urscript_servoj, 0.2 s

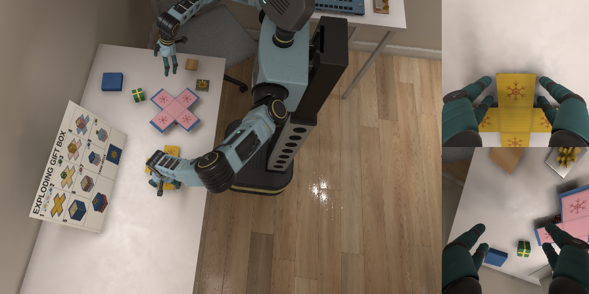R joints 69 35 -73 102 67 -89 -62, 499 -92 930, 18 8 -98, -57 82 -3, 94, tips 19 -55 131, 19 55 131, -19 55 131, -19 -55 131. L joints -56 121 16 102 -80 45 31, 416 399 818, -1 3 -100, 100 5 0, 75, tips 19 46 131, 19 -46 131, -19 -46 131, -19 46 131. Torso joints 704. Base. Camera 185 734 2118, 2 -37 -93, -99 -12 2
servoj([1.2034, 0.6046, -1.2734, 1.7741, 1.1697, -1.5497, -1.0865]) # right
rq_move(40) # right
set_thumb([0.019, -0.055, 0.131]) # right
set_index([0.019, 0.055, 0.131]) # right
set_middle([-0.019, 0.055, 0.131]) # right
set_ring([-0.019, -0.055, 0.131]) # right
servoj([-0.9739, 2.1199, 0.2713, 1.7864, -1.4017, 0.7903, 0.5481]) # left
rq_move(84) # left
set_thumb([0.019, 0.046, 0.131]) # left
set_index([0.019, -0.046, 0.131]) # left
set_middle([-0.019, -0.046, 0.131]) # left
set_ring([-0.019, 0.046, 0.131]) # left
set_torso([0.704])
set_base([0.000, 0.000, 0.0000])

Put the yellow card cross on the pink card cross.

set_thumb([0.018, -0.056, 0.131]) # right
set_index([0.019, 0.056, 0.131]) # right
servoj([-0.9745, 2.1203, 0.2720, 1.7856, -1.4010, 0.7905, 0.5472]) # left
rq_move(104) # left
set_thumb([0.019, 0.042, 0.131]) # left
set_index([0.019, -0.041, 0.131]) # left
set_middle([-0.019, -0.042, 0.131]) # left
set_ring([-0.019, 0.041, 0.131]) # left
